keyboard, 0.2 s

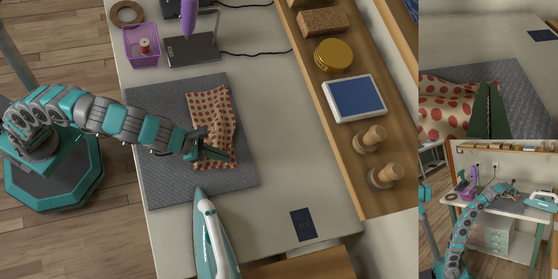R 152 1030 370, 83 56 -5, -6 0 -100, 2. Camera 1976, 9 92 38, 99 -10 0

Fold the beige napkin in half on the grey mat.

> d1 f1 s3 z28
